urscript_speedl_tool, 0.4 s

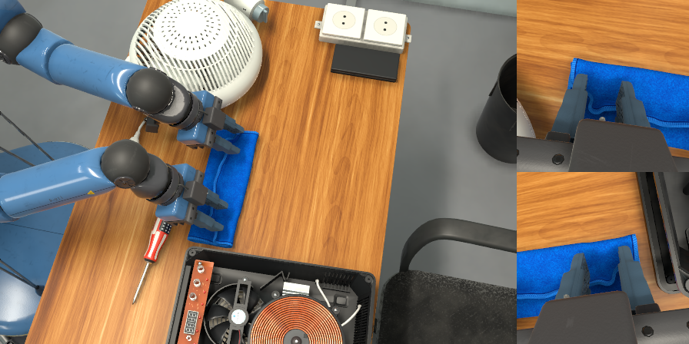R -92 1049 406, 58 81 -8, -18 3 -98, 32. L -65 1049 564, 58 81 3, -18 16 -97, 32. Camera 1108, -1 90 43, 100 1 0

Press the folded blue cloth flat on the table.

speedl(in_tool([0.016, -0.002, -0.051, 0.00, 0.00, 0.00]), a=5) # right
rq_move(168) # right
speedl(in_tool([0.015, -0.009, -0.053, 0.00, 0.00, 0.00]), a=5) # left
rq_move(168) # left
